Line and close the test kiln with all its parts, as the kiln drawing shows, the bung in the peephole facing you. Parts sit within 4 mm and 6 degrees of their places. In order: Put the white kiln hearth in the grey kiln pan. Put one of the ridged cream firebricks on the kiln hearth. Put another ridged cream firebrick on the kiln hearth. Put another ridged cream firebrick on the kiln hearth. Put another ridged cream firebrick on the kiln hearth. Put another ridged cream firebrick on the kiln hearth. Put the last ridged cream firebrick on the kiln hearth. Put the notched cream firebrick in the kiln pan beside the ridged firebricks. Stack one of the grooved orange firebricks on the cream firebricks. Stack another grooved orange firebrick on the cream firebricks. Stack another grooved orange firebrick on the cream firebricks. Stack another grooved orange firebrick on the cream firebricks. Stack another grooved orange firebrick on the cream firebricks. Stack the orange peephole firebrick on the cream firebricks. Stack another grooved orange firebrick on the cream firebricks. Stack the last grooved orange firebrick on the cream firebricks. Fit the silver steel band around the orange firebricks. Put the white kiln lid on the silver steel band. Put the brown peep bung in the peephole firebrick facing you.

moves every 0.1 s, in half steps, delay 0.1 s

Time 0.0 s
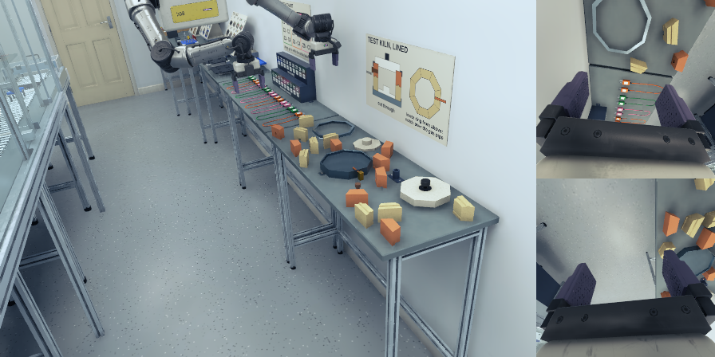C529 R465623661500600500595500530094e386586679 L545623711500600500405500469094e534593791

hold
R484500501500502500500 L484504497500502500500e506494502
R462500502500506500500 L460512494500504500500e514484503
R432500504500512500500 L433520488500508500500e512484499
R409502508500516500500 L411526481500510500500e495506486
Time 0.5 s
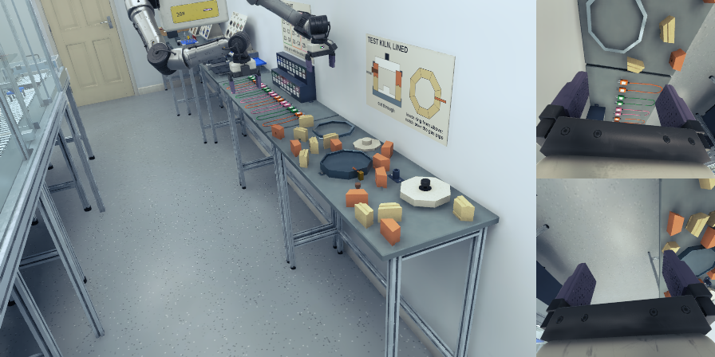C529 R458623661500600500597500526094e379589678 L538625710500600500404500472094e536591791

R393502509500516500500e395522486 L399530478500512500500
R389504507500516500500e387506479 L393530477500512502500
R391502505502518502500e387490477 L395528480500512502500
R393502507502518502500e391492487 L397528478500512500500
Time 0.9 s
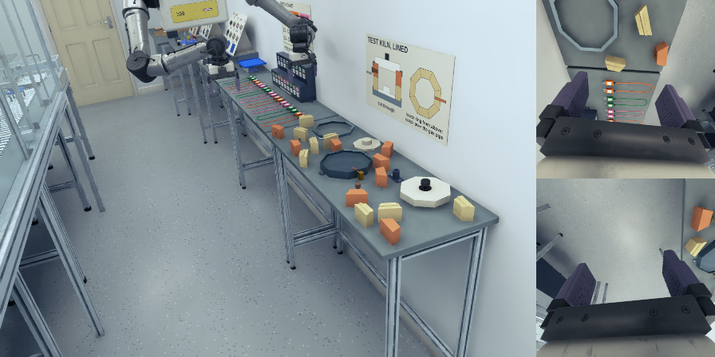C529 R438623663501600499599500516094e361592676 L518631706500600500402500480094e531596786

R393502509502518500500 L397528478500512500500
R393502511502518500500e390492503 L395528480500512500500
R393500509500516500500e390476501 L401526480500512500500
R393496505500516500500e391476511 L411522479500512500500
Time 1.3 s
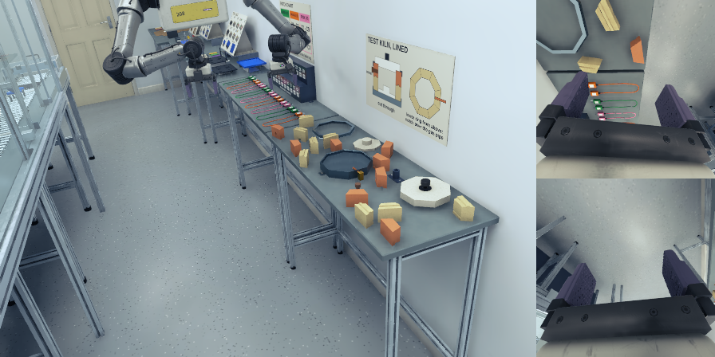C529 R415623665500600500600500502094e338591675 L496637701500600500401500489094e522605779

R399498506502516500500 L429518484500508500500
R407500506502516502500 L447516489500506502500
R424502505500512502500 L468510492500504502500
R444498503500510500500 L486504497
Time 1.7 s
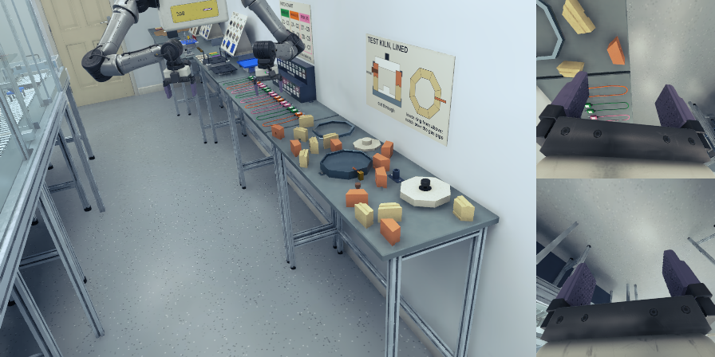C529 R392623666500600500599500490094e313586680 L481641698500600500400500495094e513610772

R468498502
R486500501
hold
hold
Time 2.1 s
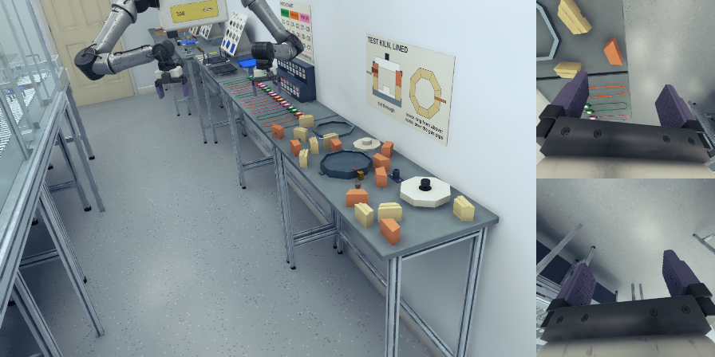C529 R388623666500600500599500488094e308584682 L481641698500600500400500495094e513611772

hold
B501500503
B502500509
B503500516
B505500522
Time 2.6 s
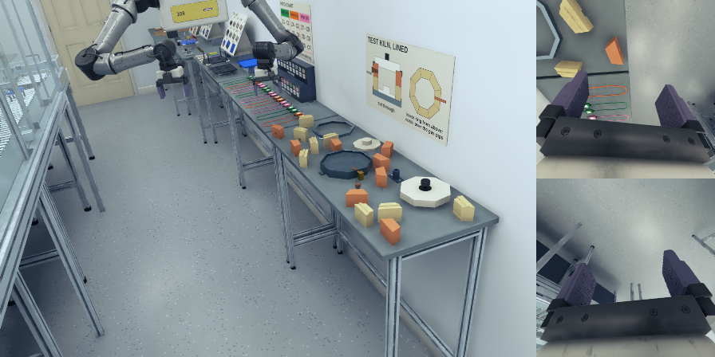C529 R390623666500600500599500489094e309584681 L483641698500600500400500493094e513611772

B506500528
B508500533
B509500539
B511499544
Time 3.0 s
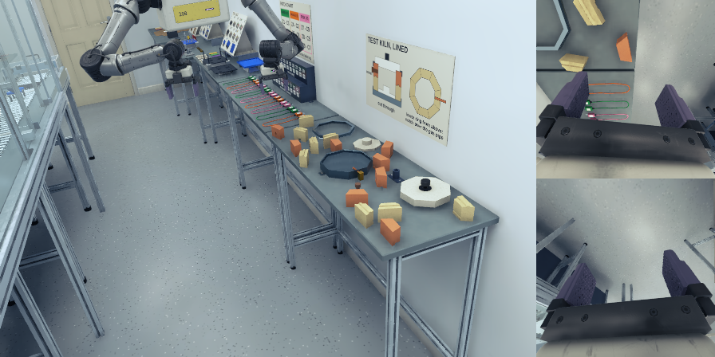C529 R400623662500600500600500498094e318584671 L490641703499600500401500484094e514611779

B512498550
B514498554
B516498559
B517496564
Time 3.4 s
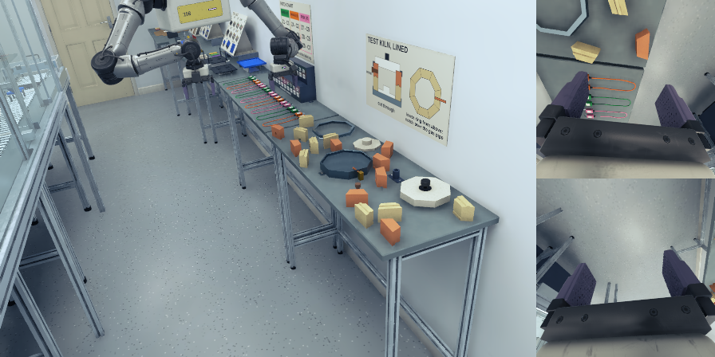C529 R419623658500600500599500513094e335584655 L501641712499600500405499470094e513611790

B519494568
B521493572
B522492575
B522490578
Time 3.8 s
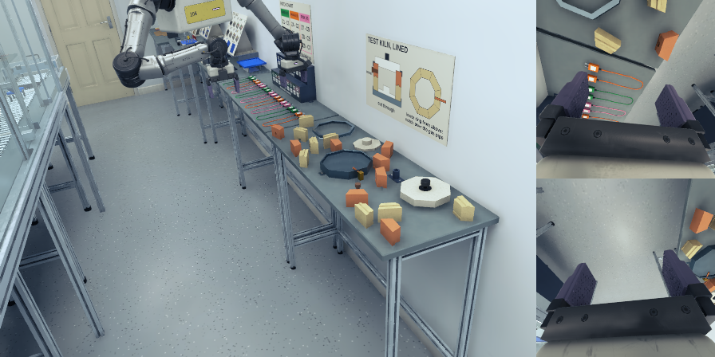C529 R444623654500600500594500533094e362584635 L513641724499600500413499451094e509611803

B523488580
B523486583
B523484584
B523483586
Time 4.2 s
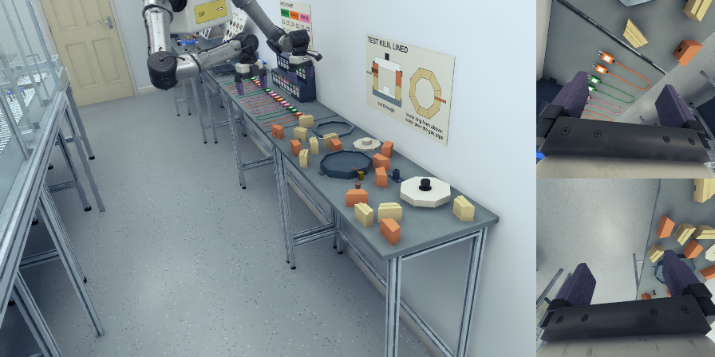C529 R472623655500600500583500555094e396584617 L522641740500600500428499431094e500611815

B523481586
B521478587
B519477587
B518477586
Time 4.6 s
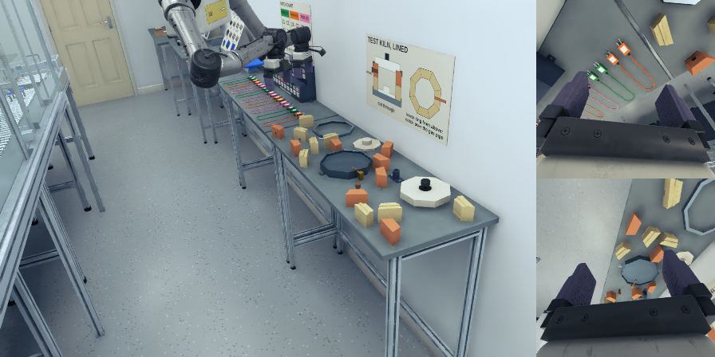C529 R497623661500600500566500575094e435584606 L525641756500600500448499415094e484610824

B516476585
B514475584
R498500498 B512476583
B510476580
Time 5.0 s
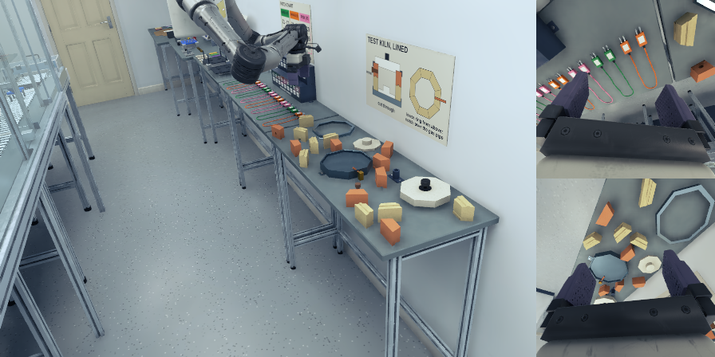C529 R517623672500600500546500589094e471584603 L520641771500600499471499404094e464611826

B508477578
B507478574
B505479571
B503480567
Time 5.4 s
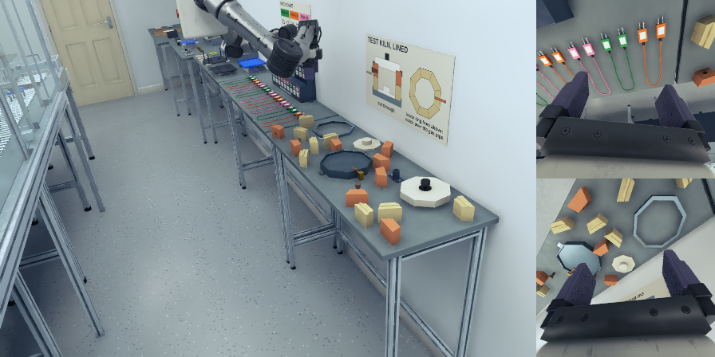C529 R531623688500600500522500598094e508584610 L509641784500600499496499400094e438611822

B502482563
B501484559
B500486554
B499488549
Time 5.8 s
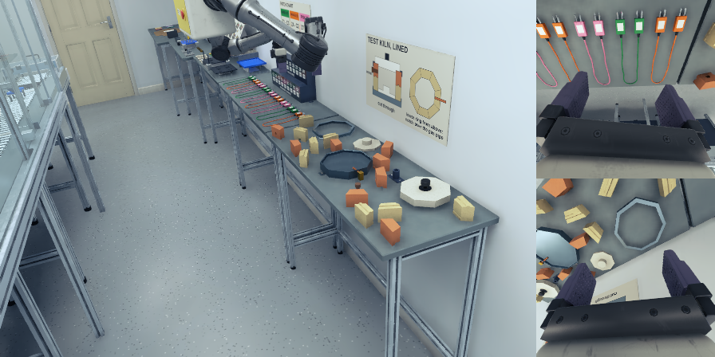C529 R536623699500600500506500600094e523584618 L499641790500600499512499401094e425611818

B499490543
B499491538
B499494532
B500498527
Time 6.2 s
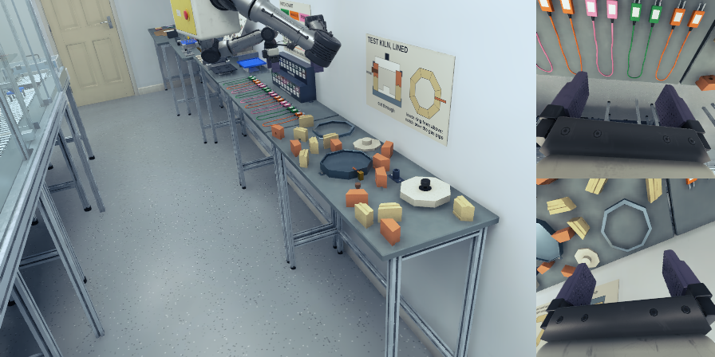C529 R537623709500600500493500600094e536584627 L489641795500600499524499403094e411611812

B500500521
B500500515
B500500508
hold
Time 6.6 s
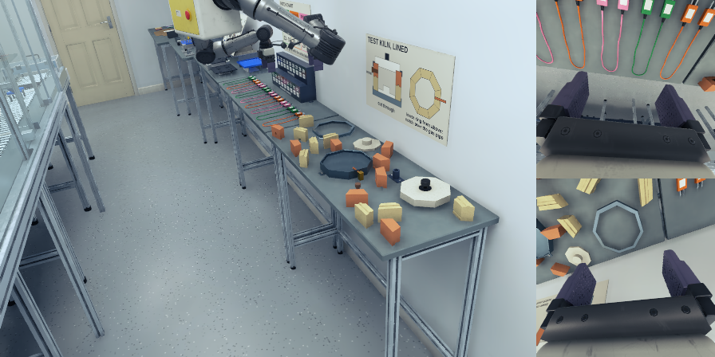C529 R537623715500600500488500599094e541584634 L483641798500600499530500404094e404611811

hold
hold
R513502481500498500464 L485500517500494500500
R529504460 L466498536500488500500
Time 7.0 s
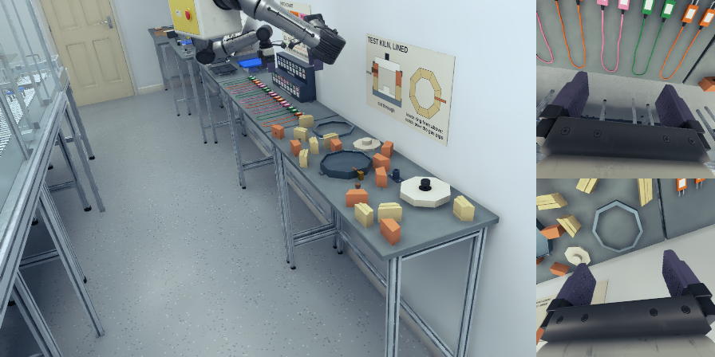C529 R537623715500600500487500599094e541584634 L483641798500600499530499405094e404611810

R542504438500498500500 L443500553500482500500
R551506425500496500500 L430502564500478500500
R557508419500496500500 L422502567500476500500
R561508420500496500500 L416500565500476500500
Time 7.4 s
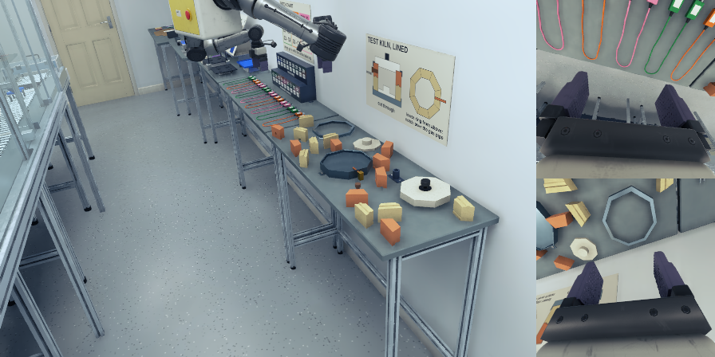C529 R547624701500600500485500599067e540579622 L470641810500600499543500410094e392607814

R561506420500496500500 L412500561500476500500
R559508417500494500500 L408502558502476500500
R559506415 L403502552502474500500
R559504417498496500500 L401500546500474502500
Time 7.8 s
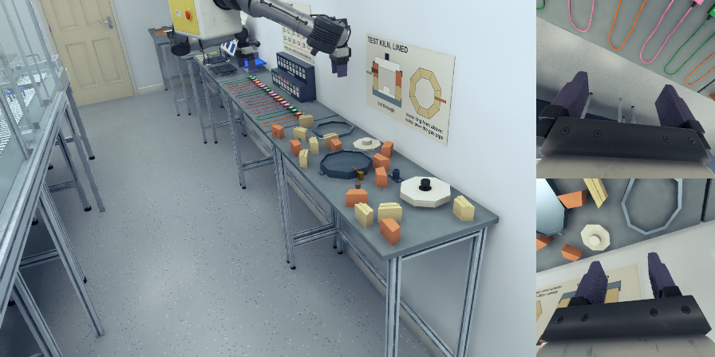C529 R560626684500600500481500598058e537569608 L451641823500600500559500419094e372598817

R561504420498496500500 L397500538500476502500e409444488
R561506424500496498500 L400500532500476500500e413446479
R555508425500496498500 L400500528500476500500e418448471
R548510433500496500500 L398500528500476500500e422452463
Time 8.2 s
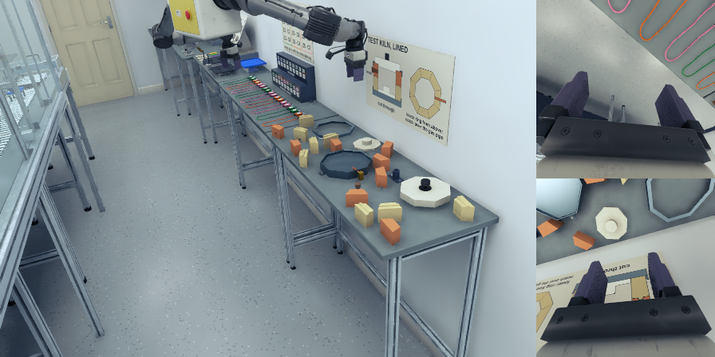C529 R574627665500600500478500598058e533559597 L427641832500600499574499433094e348583813

R537512450 L396500524502476500500e427460451
R524514465 L397502518500478502500e434470440
R511510483 L403502512500480502500e444476438
R504504494 L413502507500482500500e454482439
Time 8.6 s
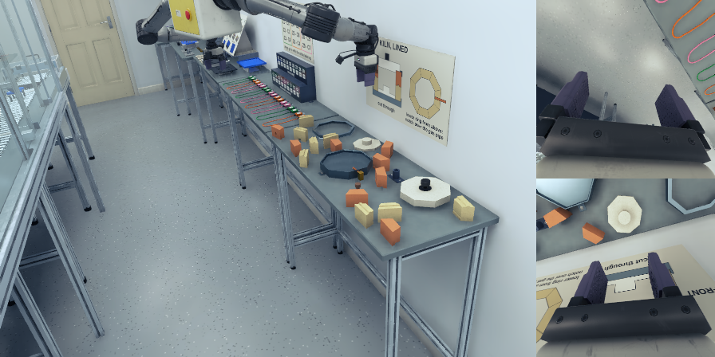C529 R579629657500600500477500597058e532558596 L408641836500600499583499445094e336577805

L432502502502486500500e468502438
L452502501502490502500e483518445
L476502499500494502500e494518466
Le499508488
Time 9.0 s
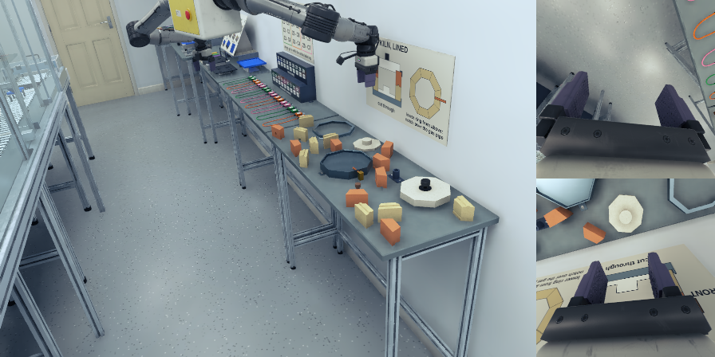C529 R580630656500600500477500597058e532558596 L395641836500600500588500453094e329577792

R500500502500498500500
L500502500
hold
L500500500
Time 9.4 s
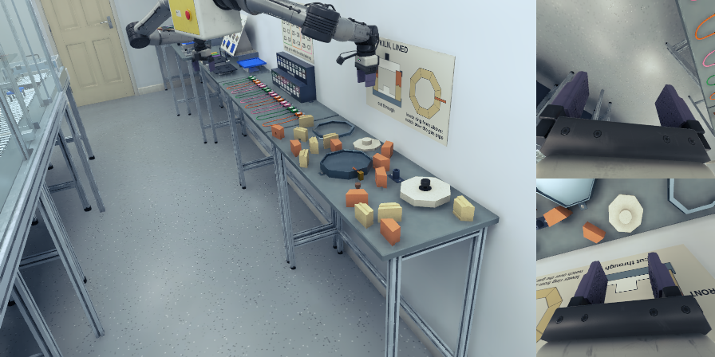C529 R580629657500600500476500597058e532558596 L394641836500600500588500453094e329578790

hold
R500502500 L500502500
R500510500e502506500 L500510500e500510500
R498522500e502516500 L500522500e500522500
R500532500e500530498 L500532500e498532500
R500540500e500540500 L500540500e500540500
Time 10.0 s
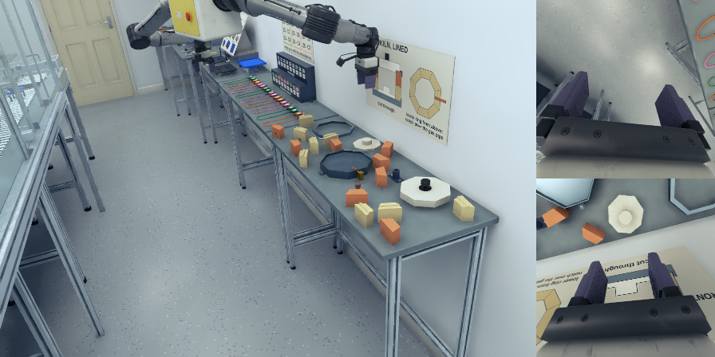C529 R580632657500600500476500597058e532560596 L394644836500600500588500453094e329580790

R500550500e500546502 L500550500e500544500
R500552500e500546502 L500552500e502546498
R500546500e500544500 L500546500e500542498
R500540500e500540500 L500540500e500540500
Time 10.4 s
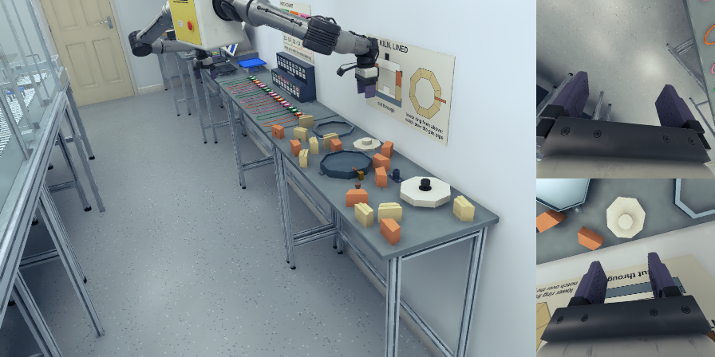C529 R579642657500600500476500597058e532569596 L394654836500600500588500453094e329589790

R500538498e500538498 L500538500e498538500
R500540498e500540500 L500540500e498540500
R500540500e500542500 L500542500e500542500
R500542502e500544500 L500542500e500542498
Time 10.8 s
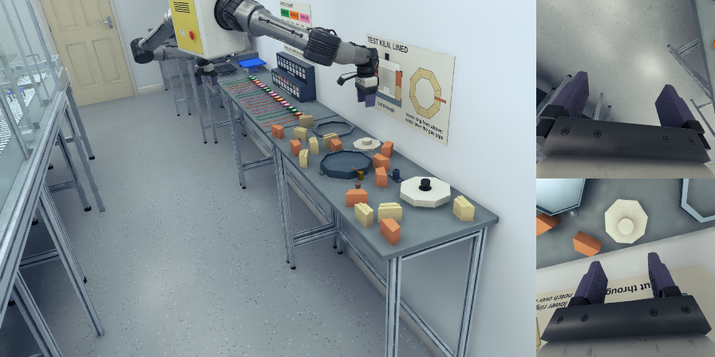C529 R579652656500600500476500597058e532580596 L394664836500600500588500453094e329600790

R500540500e500542500 L500540500e500540498
R500538500e500538500 L500538500e498538500
R500540500e500540500 L500540500e498540500
R500540500e500542500 L500540500e498542500
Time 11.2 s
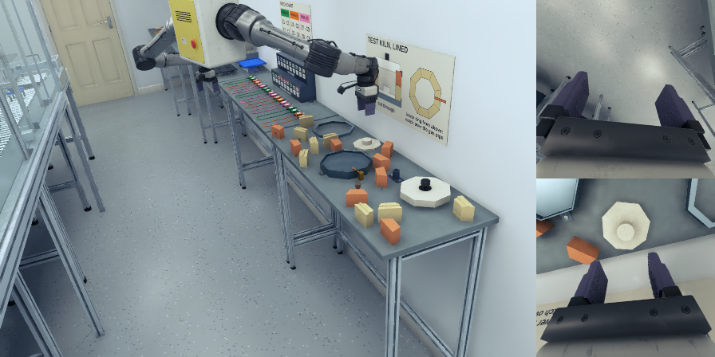C529 R579660657500600500476500597058e532586596 L394672836500600500588500453094e329607790

R500544500e500544500 L500542500e500544498
R500540500e500540500 L500540500e500540500
R500540500e500540500 L500540500e500538500
R500538500e500538500 L500538500e498538500
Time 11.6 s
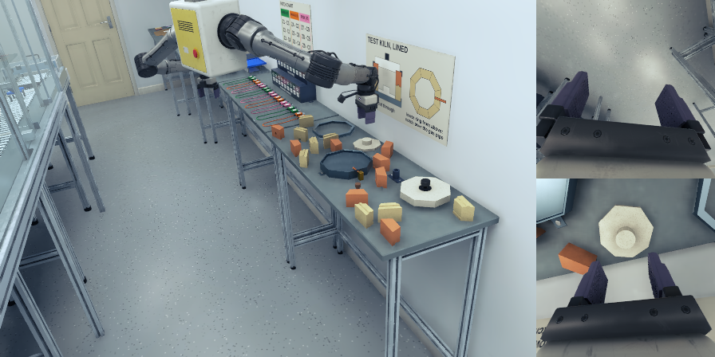C529 R579669657500600500476500597058e532595596 L394680836500600500588500453094e329616790

R500540500e500540500 L500540500e500540500
R500538500e500538500 L500538500e500540500
R500532500e500536498 L500532500e498536500
R500520500e500528498 L500522500e496530500
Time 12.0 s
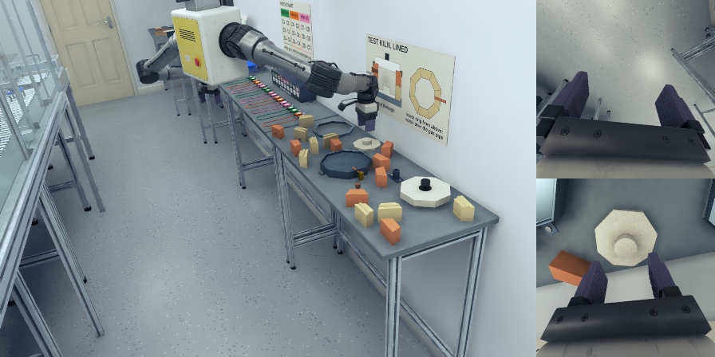C529 R579678657500600500476500597058e532606596 L394690836500600500588500453094e329626790

R500510500
hold
hold
R500502500
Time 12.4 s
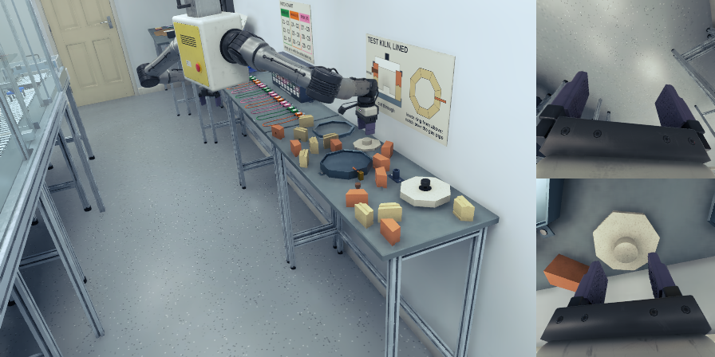C529 R580679657500600500476500597058e532607596 L394691836500600500588500453094e329628790

hold
hold
R502504500
R502510498
R502524498
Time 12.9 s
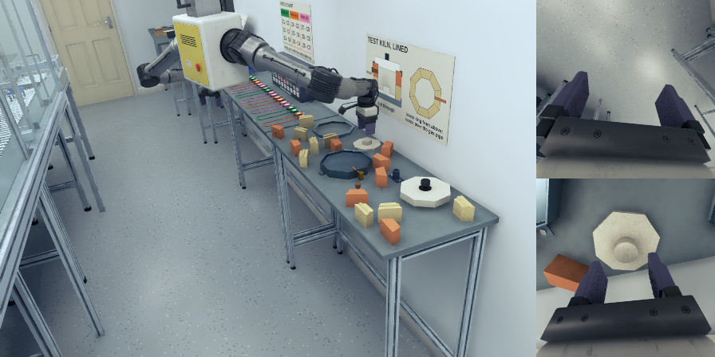C529 R580680656500600500476500597058e532608596 L394692836500600500588500453094e329628790

R500534500
R500542500
R500546500500502500487
R500538500
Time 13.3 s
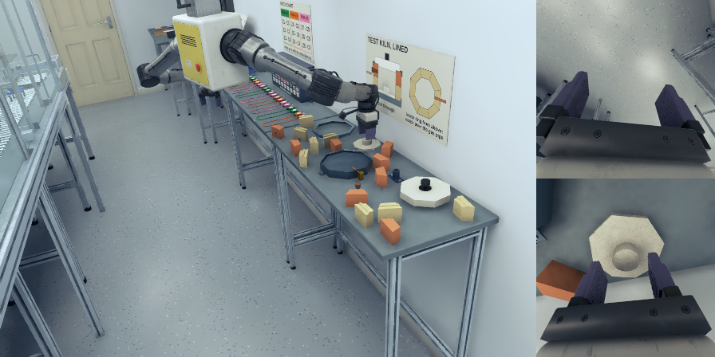C529 R580688656500600500476500597058e532612598 L394692836500600500588500453094e329628790

R500526502
R500514502
R500506500
hold
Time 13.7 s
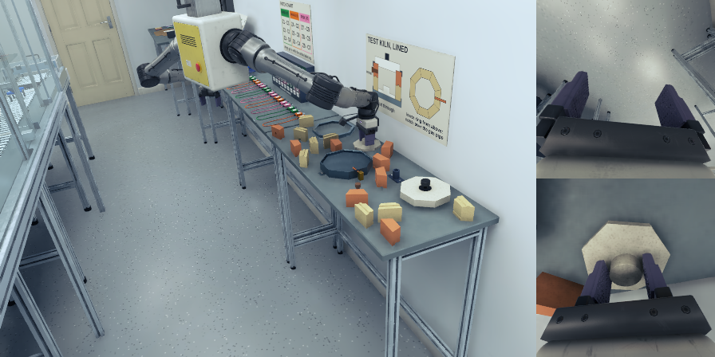C529 R580693657500600500477500597045e532614599 L394692836500600500588500453094e329628790

R500500498498500500485
hold
hold
hold
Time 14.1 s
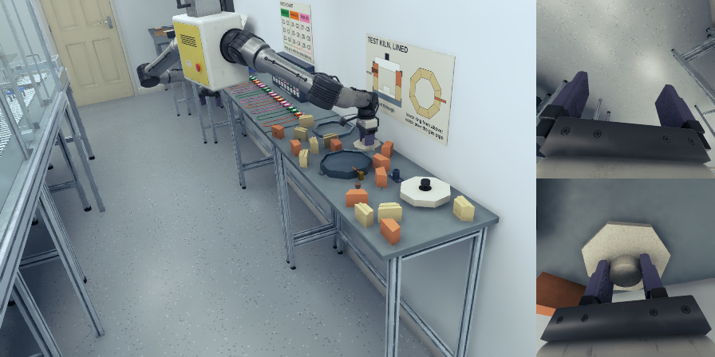C529 R580693656500600499477501597039e532614599 L394692836500600500588500453094e329628790

R500498500
R500480502
R500454502
R498432494500498500500
R493422486502496500500
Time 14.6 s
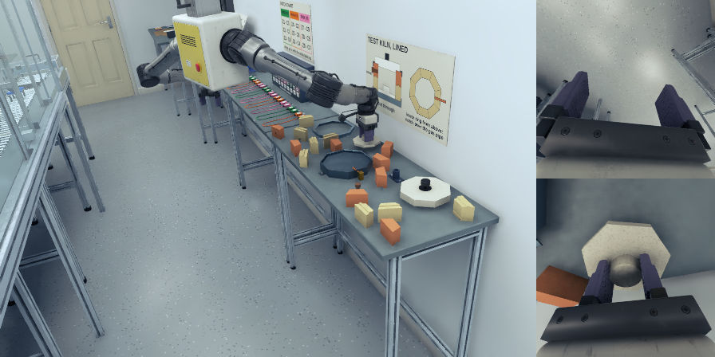C529 R580684656500600499476501597039e532610597 L394692836500600500588500453094e329628790

R486438475500494500500
R480466471500494500500
R483488479500496500500
R493496492500498500500
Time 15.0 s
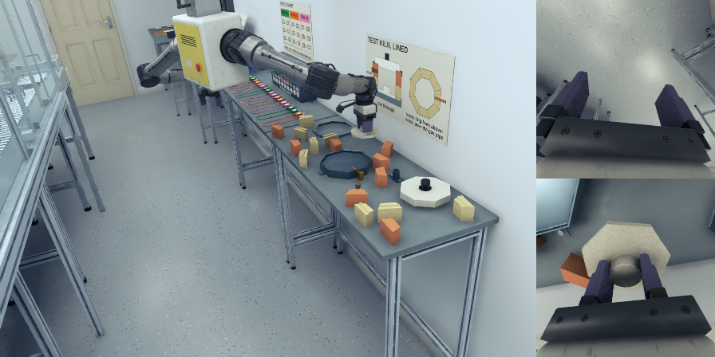C529 R576676651500600500473500596039e530603592 L394692836500600500588500453094e329628790

hold
hold
R489498483500496500500
R476498462500490500500
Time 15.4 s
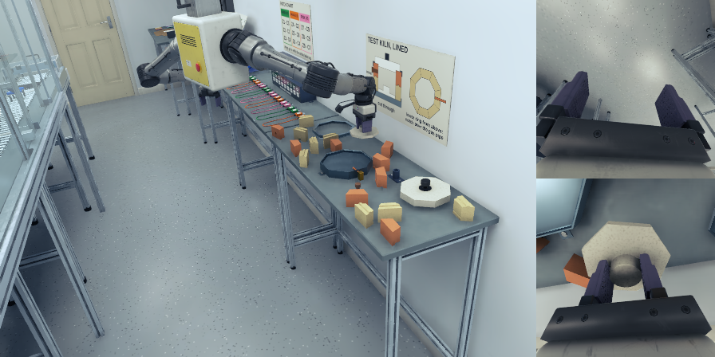C529 R576675651500600500472500596039e529601591 L394692836500600500588500453094e329628790

R464498442500486500500
R454496429500484502500
R451494423500484502500
R451496421500482502500
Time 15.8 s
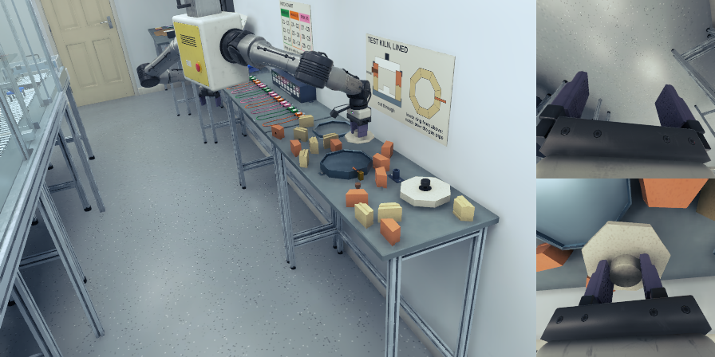C529 R567675638500600499462500593039e524591584 L394692836500600500588500453094e329628790

R449500423500482500500
R449502425500482500500
R452508433500484502500
R460512441500488502500
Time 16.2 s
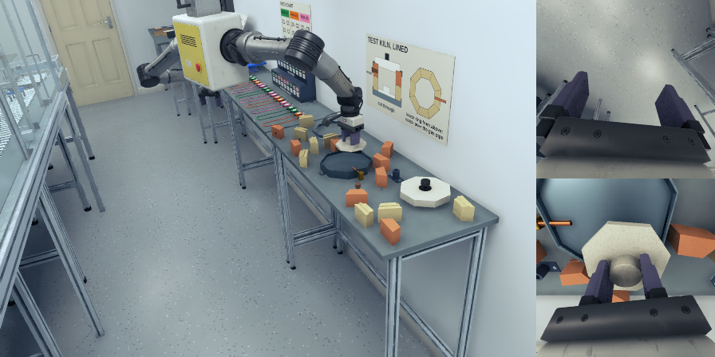C529 R557675622500600499450500587039e517574580 L394692836500600500588500453094e329628790

R473520458500492500500
R486522475500494500500
R493516492
R498506498
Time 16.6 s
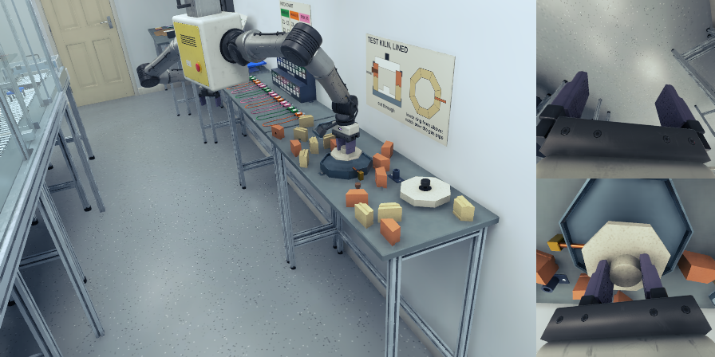C529 R551679614499600500445500584039e515569579 L394692836500600500588500453094e329628790

hold
hold
R500514500
R500530502500500498500
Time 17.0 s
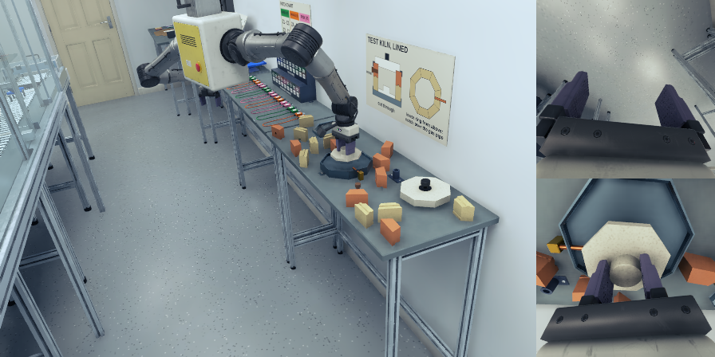C529 R551680614499600500445500584039e515570579 L394692836500600500588500453094e329628790

R500534502
R500528502
R500520500
R498514502
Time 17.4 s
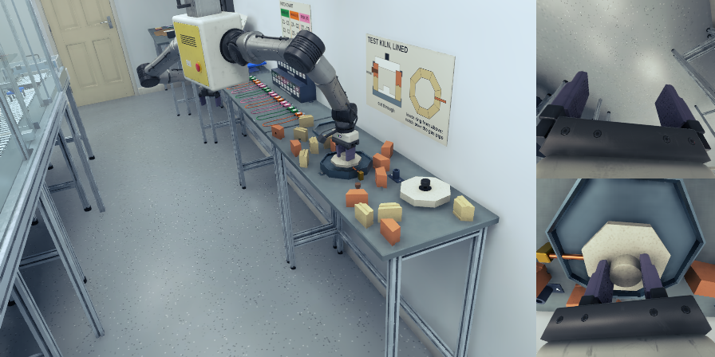C529 R551687614500600500445500584039e517576580 L394692836500600500588500453094e329628790

hold
R500502500
hold
hold
R500502500500500500517
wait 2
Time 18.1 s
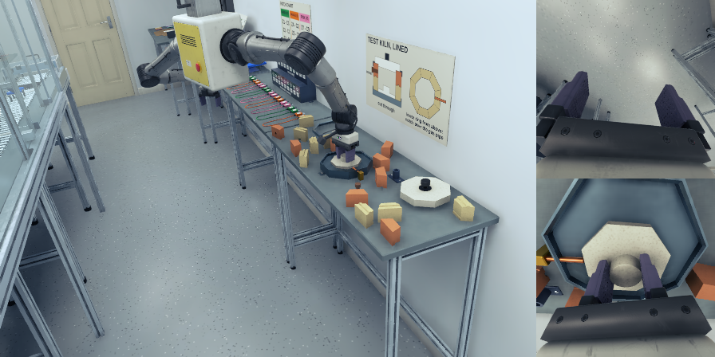C529 R551688614500600500445500584039e517576580 L394692836500600500588500453094e329628790

hold
hold
R500500500
R500488498
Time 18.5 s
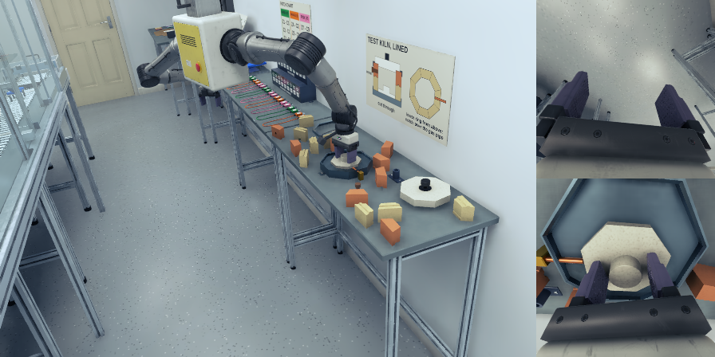C529 R551688614500600500445500584056e517576580 L394692836500600500588500453094e329628790

R500464496
R511444481496492498500e482456495
R533436454488478493500e478450495
R548434435485470491526e478452497
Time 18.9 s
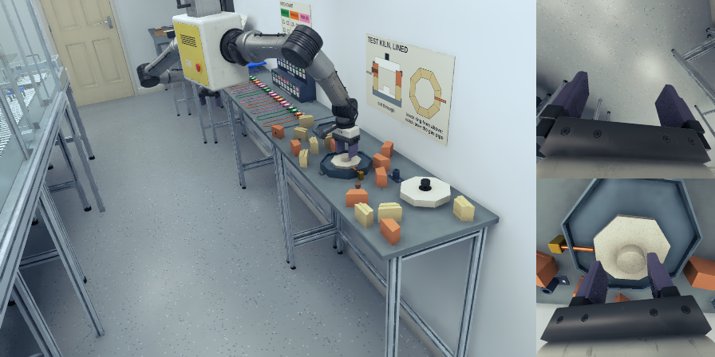C529 R553680611501600498442503581056e515571579 L394692836500600500588500453094e329628790

R550438429483468491500
R550442431482468493500
R548448433480468493500
R550448431480468493500
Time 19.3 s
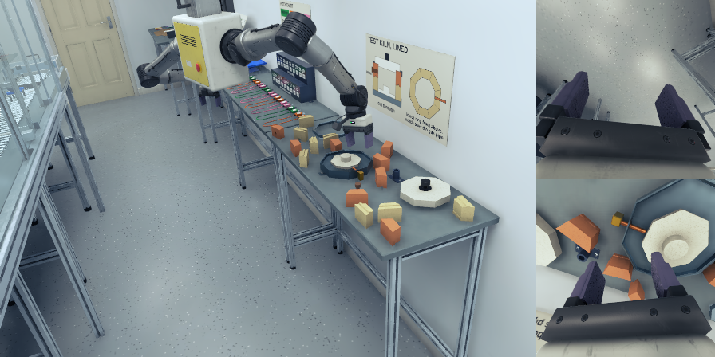C529 R564666597509599486425516564070e511561579 L394692836500600500588500453094e329628790

R553446427478468495500
R553446427478468495500
R548446431478470497500
R546446431476470497500
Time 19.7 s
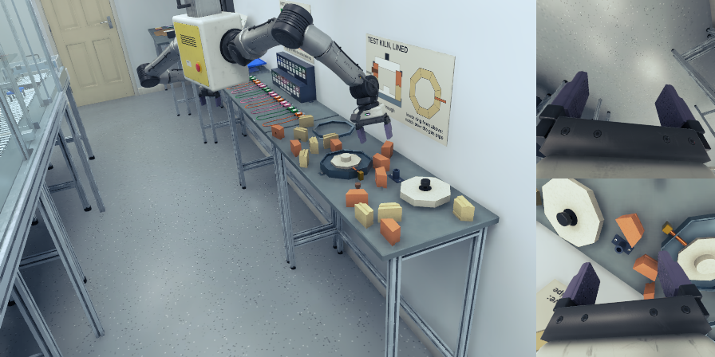C529 R575655581518595474413528541082e509555579 L394692836500600500588500453094e329628790

R550444429476470499500
R552444429476470499500
R550446431476472501500
R550446431474472500500
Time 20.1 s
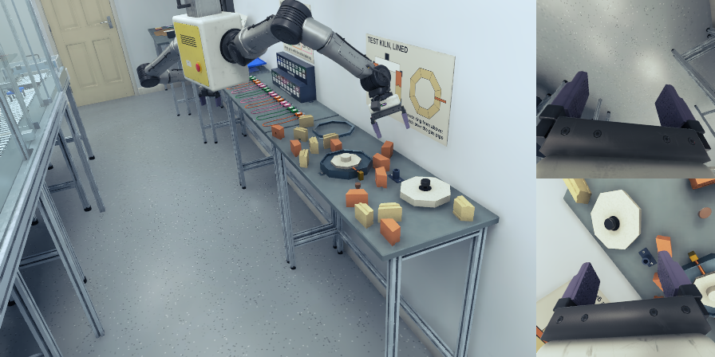C529 R585643566526589463407533515082e509552580 L394692836500600500588500453094e329628790

R552446431474472500500
R554444433474472502500
R552442433472474502500
R552442433472474502500
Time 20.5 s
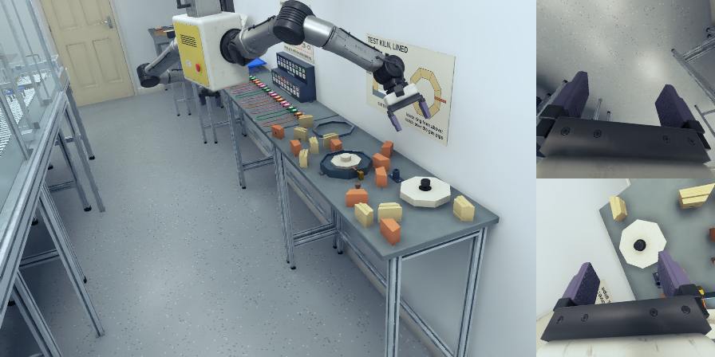C529 R597631552533582453406532489082e510553581 L394692836500600500588500453094e329628790

R552444433472474504500
R552446433472476506500
R554444433470476506500
R554444433470476506500
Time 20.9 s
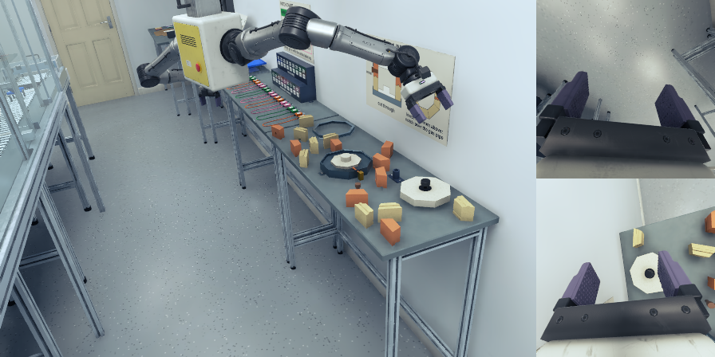C529 R608619538539573444409523466082e514557581 L394692836500600500588500453094e329628790

R554446433470478506500
R544456443474482504500e528568504
R524474463484490503500e518552503
R513488481490494501500e510536503
